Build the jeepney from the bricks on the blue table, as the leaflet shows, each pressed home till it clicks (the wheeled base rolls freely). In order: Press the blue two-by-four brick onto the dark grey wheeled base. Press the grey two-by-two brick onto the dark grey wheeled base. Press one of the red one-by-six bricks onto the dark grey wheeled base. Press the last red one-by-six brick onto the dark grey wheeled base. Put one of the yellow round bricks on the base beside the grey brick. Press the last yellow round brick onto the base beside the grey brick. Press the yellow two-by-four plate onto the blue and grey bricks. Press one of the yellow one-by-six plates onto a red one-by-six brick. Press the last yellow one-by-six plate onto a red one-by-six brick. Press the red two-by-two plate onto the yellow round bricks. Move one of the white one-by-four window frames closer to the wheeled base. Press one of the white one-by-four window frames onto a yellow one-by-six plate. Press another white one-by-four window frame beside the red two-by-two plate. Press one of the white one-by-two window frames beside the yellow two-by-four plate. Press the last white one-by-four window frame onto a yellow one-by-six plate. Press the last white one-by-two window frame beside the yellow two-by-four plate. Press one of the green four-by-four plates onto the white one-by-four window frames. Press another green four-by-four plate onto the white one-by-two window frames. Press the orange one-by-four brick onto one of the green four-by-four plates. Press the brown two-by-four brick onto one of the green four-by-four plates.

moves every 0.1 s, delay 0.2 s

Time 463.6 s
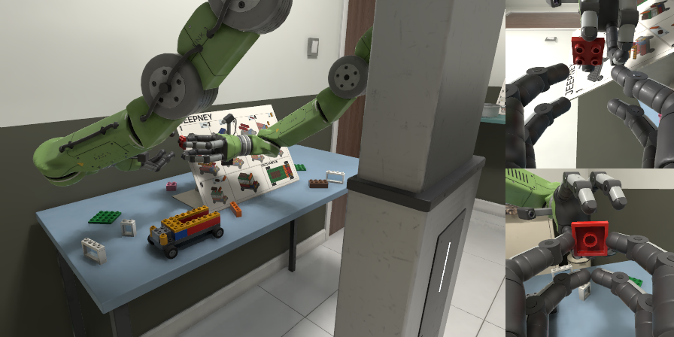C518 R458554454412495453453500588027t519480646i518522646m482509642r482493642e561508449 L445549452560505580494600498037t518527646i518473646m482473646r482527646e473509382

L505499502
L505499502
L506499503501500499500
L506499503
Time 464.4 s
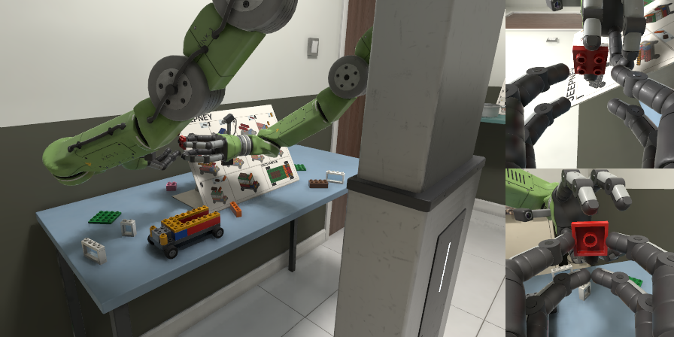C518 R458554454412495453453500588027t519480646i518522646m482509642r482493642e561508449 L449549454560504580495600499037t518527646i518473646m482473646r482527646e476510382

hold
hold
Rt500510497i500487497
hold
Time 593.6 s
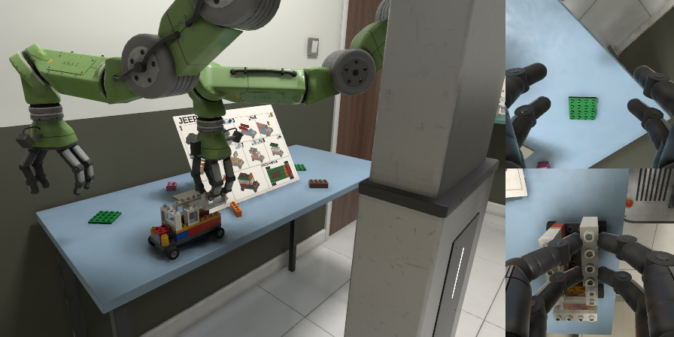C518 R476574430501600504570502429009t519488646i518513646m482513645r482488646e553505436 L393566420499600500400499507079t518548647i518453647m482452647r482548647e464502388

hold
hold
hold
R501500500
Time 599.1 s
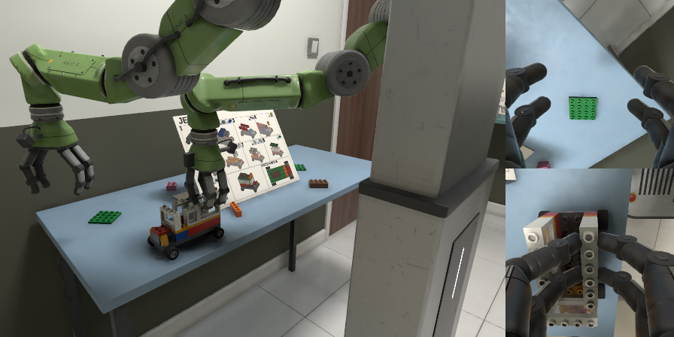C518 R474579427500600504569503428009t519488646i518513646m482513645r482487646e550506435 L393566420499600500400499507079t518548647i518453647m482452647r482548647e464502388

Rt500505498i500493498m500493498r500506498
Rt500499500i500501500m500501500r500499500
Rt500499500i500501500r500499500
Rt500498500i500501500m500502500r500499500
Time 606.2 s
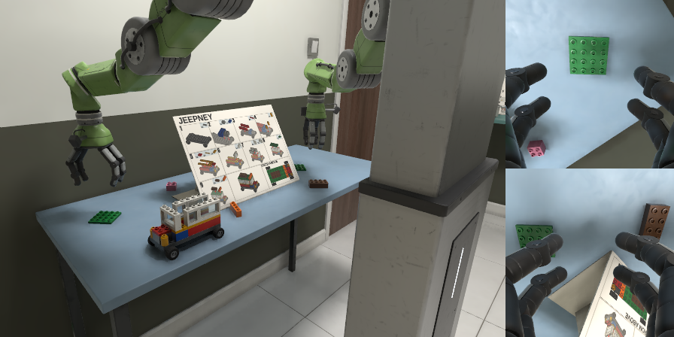C518 R560571546500600499504499400051t519466646i518533646m482534647r482466647e570503469 L398574454499600500400499507079t518548647i518453647m482452647r482548647e457494406

R484503531t500493500i500507500m500507500r500493500
R479502527501501500500t500498500i500502500m500502500r500498500
R478501523t500493500i500507500m500508500r500493500
R480500519t500498500i500502500m500502500r500498500
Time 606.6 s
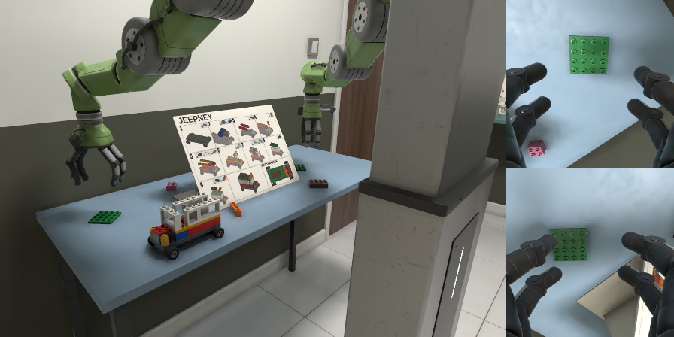C518 R556573559501600498501498400062t519461646i518539646m482539647r482461647e567498484 L398574454499600500400499507079t518548647i518453647m482452647r482548647e457494406

R486501513t500493500i500507500m500507500r500493500
R491500508
R495499503i500505500r500495500
R498499500
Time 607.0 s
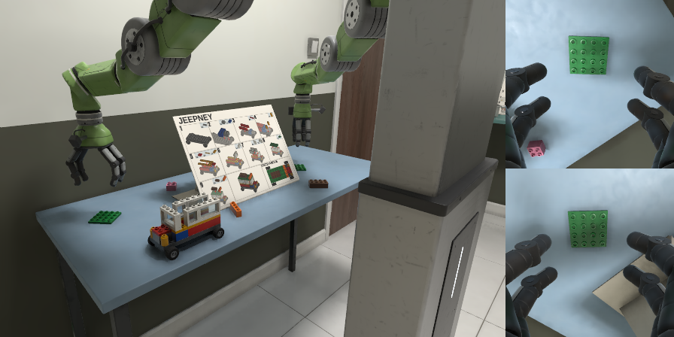C518 R549574566501600499500499400074t519455646i518545647m482544647r482456647e564493492 L398574454499600500400499507079t518548647i518453647m482452647r482548647e457494406

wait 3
Rm500501500
R499498498 L500499498
hold
hold
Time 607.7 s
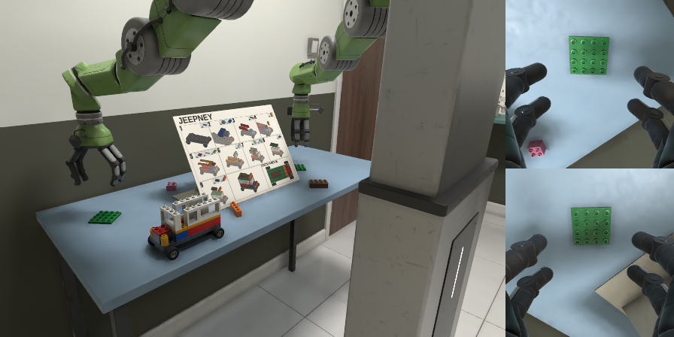C518 R549574566501600499500499400077t519453646i518547647m482546647r482453647e563493492 L398574454499600500400499507079t518548647i518453647m482452647r482548647e457494406

hold
R501502498 L501501499
R501508498e499509501 L501507499e498508501
R500515499e499518501 L500516499e498517501
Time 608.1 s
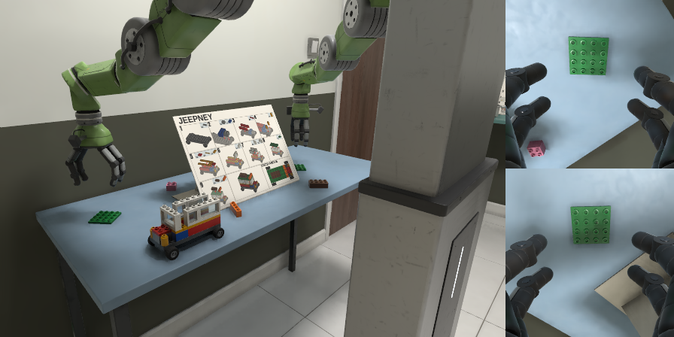C518 R548574566501600499500499400077t519453646i518547647m482547647r482453647e563493492 L398575454499600500400499507079t518548647i518453647m482452647r482548647e457494406

R500522499e499525501 L500523499e498524501
R500526500e499524502 L500526499e498524502
R500528499e499523503 L501529499e498523502
R500526499e499523502 L501527499e498522502
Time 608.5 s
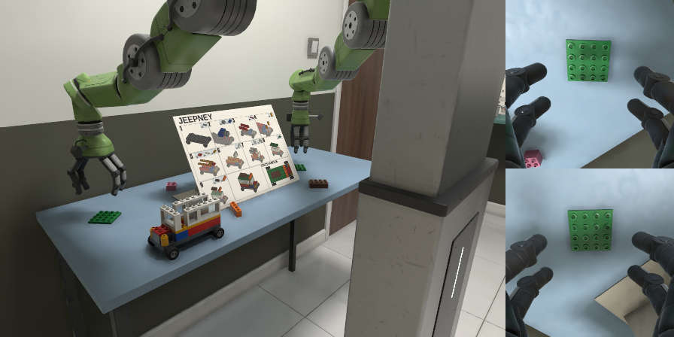C518 R548583566501600499500499400077t519453646i518547647m482547647r482453647e563503492 L398584454499600500400499507079t518548647i518453647m482452647r482548647e457503406

R500523498e499523501 L501523499e498522501
R501517499e500522500 L501517498e500522500
R501509498 L500509498
hold
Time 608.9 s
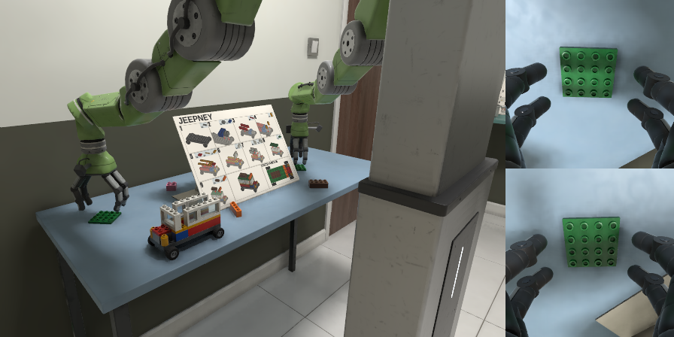C518 R548594566501600499500499400077t519453646i518547647m482547647r482453647e563512492 L398594454499600500400499507079t518548647i518453647m482452647r482548647e457513406

R500498499
hold
hold
hold
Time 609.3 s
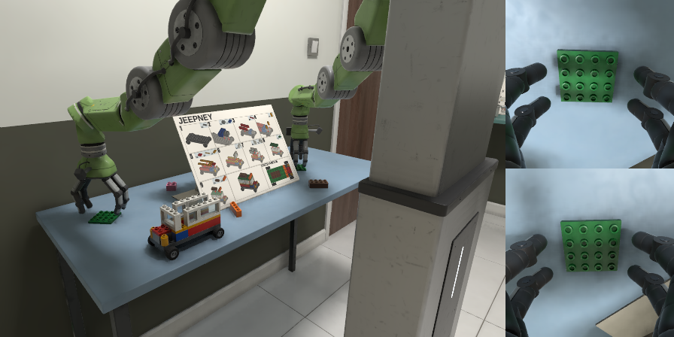C518 R548594566501600499500499400077t519453646i518547647m482547647r482453647e563513492 L398595453499600500400499507079t518548647i518453647m482452647r482548647e457513406

R500500499 L501500499
R500501498m500499500 L502501499t500499500i500501500r500499500
R500503498 L502503499m500501500
R499504498i500499500m500500499r500501500 L502505499t500498500i500502500m500502500r500498500e499503501
R499504498500501500500t500501500m500499500 L501505499500501500500t500496500i500505500m500505500r500495500
R499505498 L501506499t500498500i500502500m500502500r500498500
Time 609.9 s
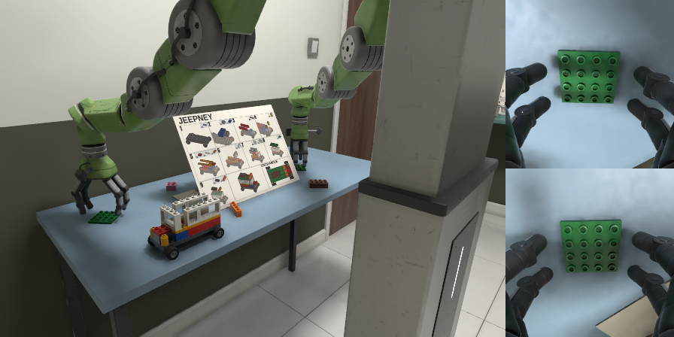C518 R548595566501600499500499400077t519453646i518547647m482546647r482453647e563514493 L398596454499600500400499507078t518547647i518453647m482452647r482547647e457514406

R499505498t500505500i500494500m500494500r500506500 L501505499t500498500i500504500m500504500r500496500
R499506498t500500501i500499500m500499500r500501500 L502505498t501500500i500499500m500499500r500501500
R500505499t500500501 L501504499m500499500
R500504499t500498500 L500503499m500499500
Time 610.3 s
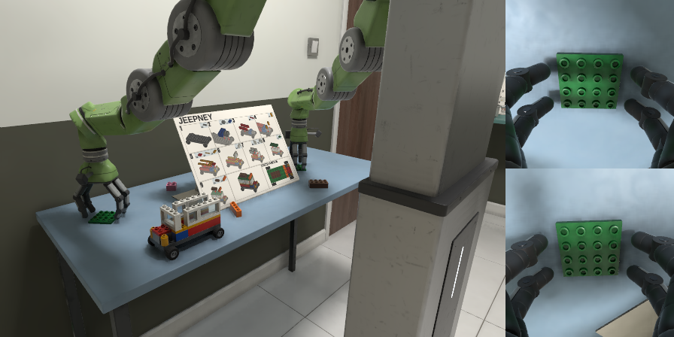C518 R548598566501600499500499400072t519456646i518544647m482544647r482456647e563514493 L399599453500600500400500508072t518545647i518456647m482456647r482544647e457515407

R500503498 L501502499
R500502498m500501500 L501502499
R501502498
R501503498 L501501498
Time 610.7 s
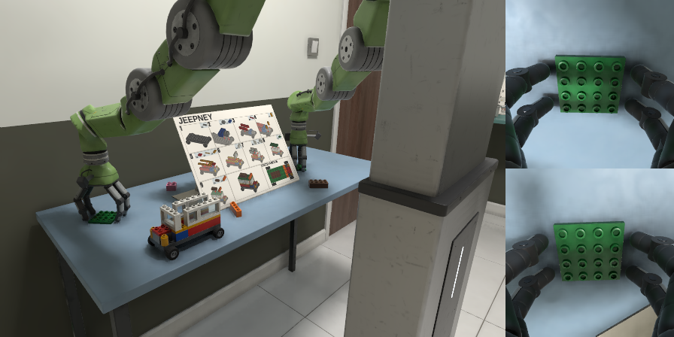C518 R548600566501600499500499400074t519455647i518545647m482544647r482455647e563514493 L399600454499600500400499508073t519545647i518455647m482455647r482545647e456514407

R500503498r500499500
R500504498m500501500
L501501499
hold
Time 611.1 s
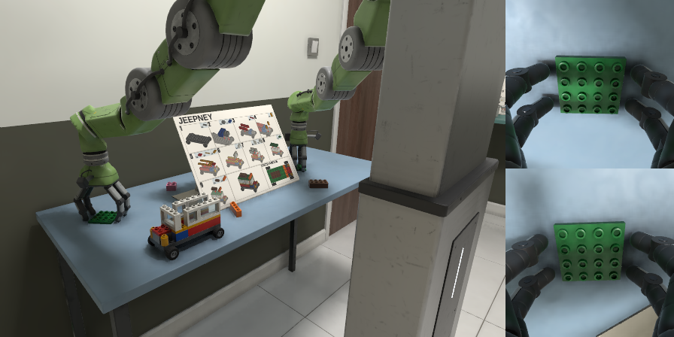C518 R548600566501600499500499400075t519454647i518545646m482545646r482456646e563514494 L399600453500600500400500508073t519545647i518455647m482455647r482545647e456514407

hold
Rt500506500i500494500m500494500r500505500 Lt499494500i500506500m500506500r500494500
Rt500511500i500489500m500489500 Lt499489500i500511500m500511500r500489500
Rt500511500 Lt500497500i500506500m500506500r500494500
Rt500505500i500495501m500495501r500505501 Lt500494499i500511499m500512499r500489499
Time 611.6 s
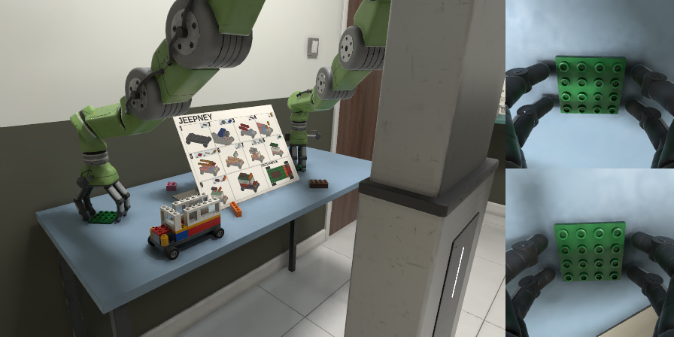C518 R548600566501600499500499400071t519457647i518545646m482545646r482456646e563514494 L399600453500600500400500508069t519542647i518457647m482456647r482544646e456514407

Rt500499500i500500501m500500501r500505501 Lt500495499i500510499r500491499
Rt500499500r500505500 Lt500493499m500510499r500491499
Rr500505500 Li500509499
Rr500505500 Lr500492499
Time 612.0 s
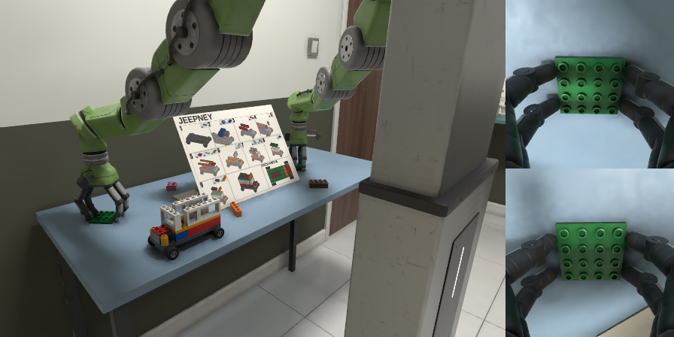C518 R548600566501600499500499400062t519463647i518540647m482540647r482460646e562514494 L399600453499600500400499508057t518536646i518463646m482463646r482536646e456514407

Rr500505500
Rt500504499i500495499m500495499
Rt500508499i500489499m500489499r500510499
Rt500507499i500490499m500490499r500508499
Rr500509499
Rm500493499r500507499
hold
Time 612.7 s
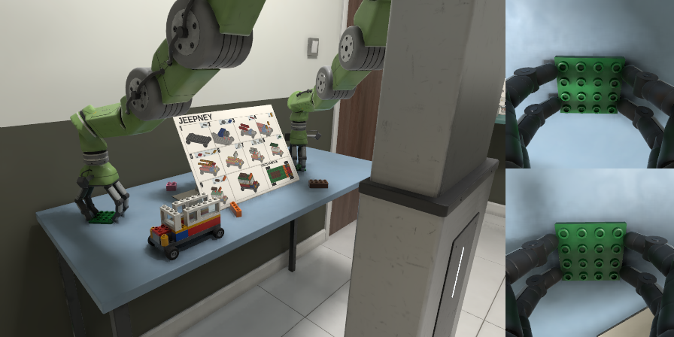C518 R548600566501600499500499400058t519464646i518538646m482538646r482464646e562514494 L399600453499600500400499508056t518536646i518463646m482463646r482536646e456514407

hold
R501503497
R501502497 L501500499
R501501497500500500500 L501499499
R501499497 L500498499
R501497498 L500497499
R500497498 L501497498t500494500i500509499m500509499r500491499
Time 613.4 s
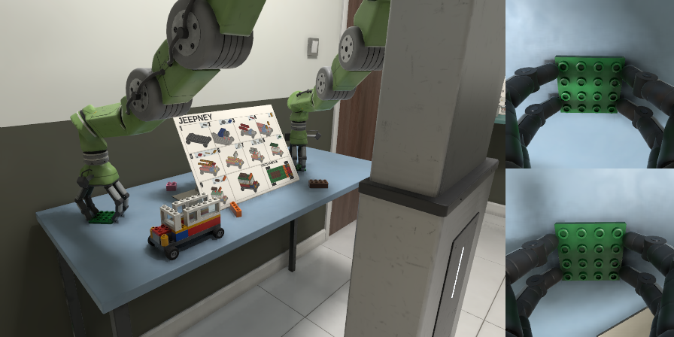C518 R548599566501600500500500400056t519465646i518537646m482536646r482464646e563514493 L399599454499600500400499508052t518534646i518465646m482465646r482534646e457514407

R500497498t500507499i500491499m500492499r500508499 L501497498i500508499m500507499
R500497498m500492499r500508499 L500496499t500497500i500505500m500505500r500495500
R501497498t500503500i500496500m500495500r500506500 Lt500499500i500503500m500503500r500496500
R501498499t500501500i500498500m500498500r500503500 L501498499t500501500i500499500m500501500r500499500
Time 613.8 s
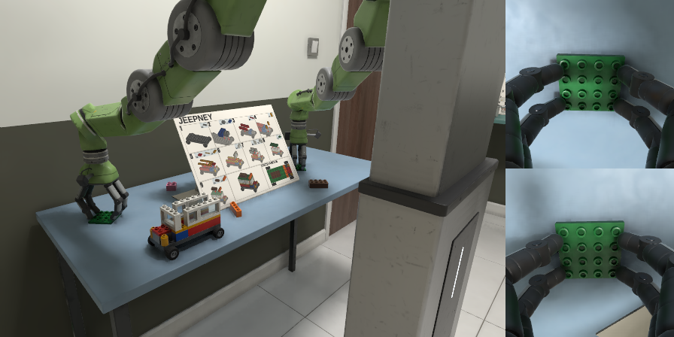C518 R548598566501600499500499400046t519470646i518532646m482532646r482468646e563515493 L399598453499600500400499508044t518531646i518470646m482468646r482532646e457515407

Rt500501501m500499501r500502501 Lt500499500i500501500m500501500r500498500
R500499499t500500501r500501500 Lt500504501i500494501m500495501r500504501
Rt500494501i500505501m500505501r500494501
Rm500506501r500493501
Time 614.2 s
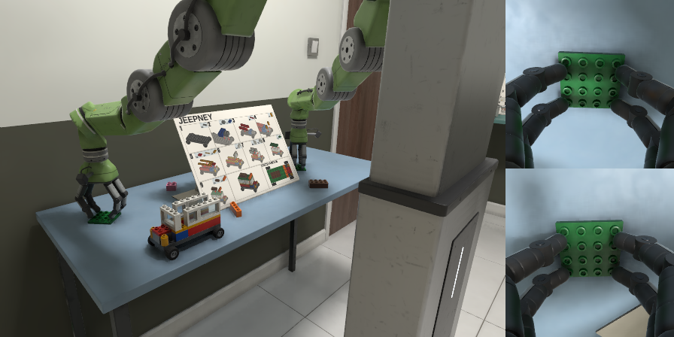C518 R548598566501600499500499400041t519472646i518529646m482530646r482471646e563514493 L399598453499600500400499508042t518530646i518471646m482471646r482530646e457515407

Rr500493501 Lt500501500i500498500m500498500r500502500
Rm500503500r500498500
Rm500500499
Rm500499500r500501500
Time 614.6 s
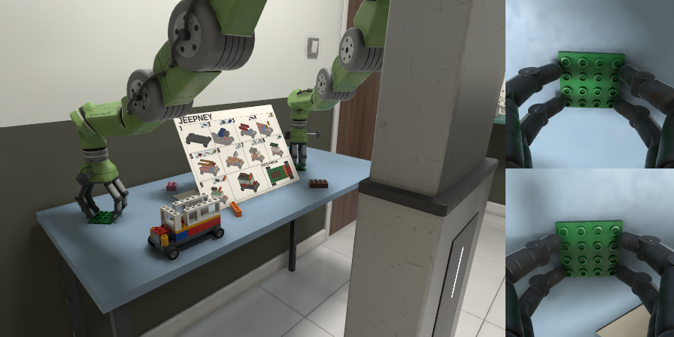C518 R548598566501600499500499400051t519466647i518534647m482535646r482465647e563514493 L399598453499600500400499508051t518534647i518466647m482466647r482534647e457515407

R501500498m500499500r500501500 L501500498
R501501498 L501501498
R500501499 L500501498500501500500
R500501499 L500501498
R500501499 L500501499
R500502498 L500501499
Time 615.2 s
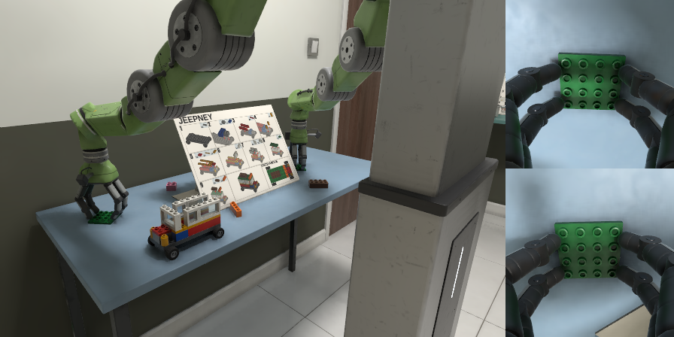C518 R548598566501600499500499400052t519466647i518534647m482534647r482466647e563514493 L399598453499600500400499509051t518534647i518466647m482466647r482534647e457515407

L500501499501501500500
R500502498500501500500
L501501498
Rt500499500
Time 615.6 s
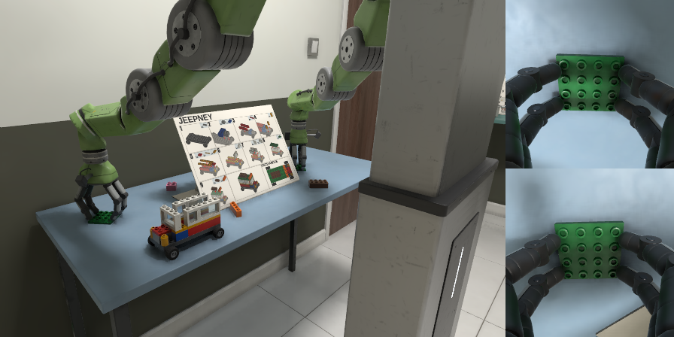C518 R548599566501600499499499400052t519466647i518534647m482534647r482466647e563514493 L399599453499600501400499510052t518534647i518466647m482466647r482534647e457514407

Rm500499500
Ri500500499
Rr500501500 Lt500500499
hold
R501502498 L501501496
R503501497 L502500493
R505501496i500499501 L503500490t500500501
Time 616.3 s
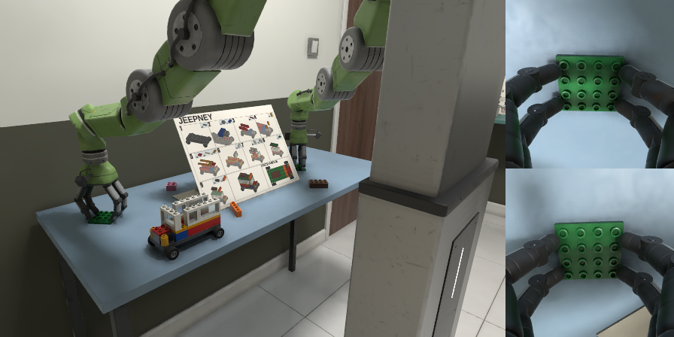C518 R548599566501600499499499400053t518466647i518534646m482535646r482466647e563514493 L399599453499600501400499510052t518534646i518466646m482466647r482534647e457515406

R507502495 L504501488
R509501494 L505501485
R510501493 L506501482500499500500
R510502494m500499500 L507501481
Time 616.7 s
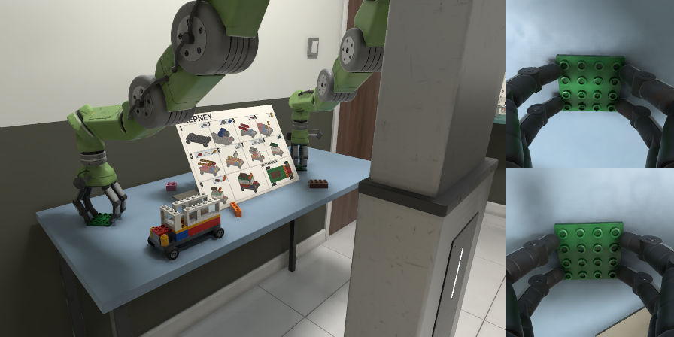C518 R550599565501600500499500400052t518465647i518534647m482534646r482466647e564516491 L400599448499600501400499510052t518534647i518466646m482466647r482534647e460518402

R509502494t500501499 L507501480
R510502494t500501499 L506501479r500500499
R510502493t500501500 L506501480499499500500
R510502493 L506501480
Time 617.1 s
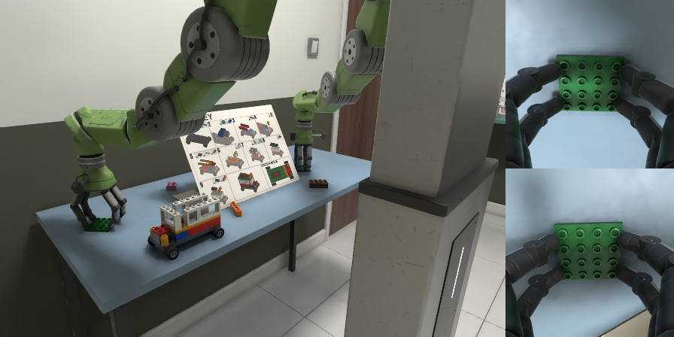C518 R553599563501600500499500400052t518466646i518534647m482534646r482465647e566517489 L402599441499600501400499509052t518534647i518466646m482466647r482534647e465522397

R510502494 L506501479t500499499
R510501494i500501500r500502499 L506501480r500500501
R510501493 L506501480i500500501
R510502493500501500500 L506501480500499500500
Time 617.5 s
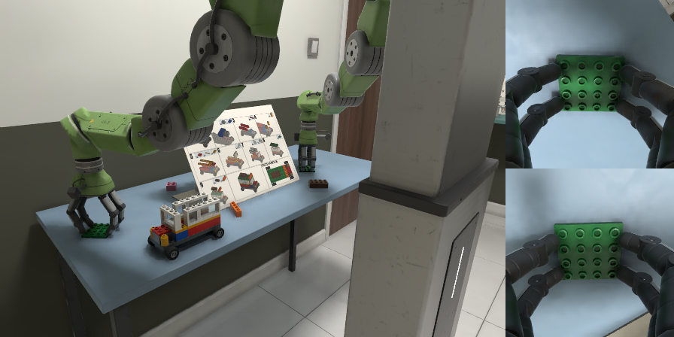C518 R557599561501600500499500400052t518466646i518534647m482534646r482465647e567519487 L404599433499600500400499508052t518534646i518466646m482466647r482534646e469525392

R510502494m500499501r500502500 L506501480m500500499
R510501493 L506501479
R510501493 L506502480
R510502493 L506502480m500500501
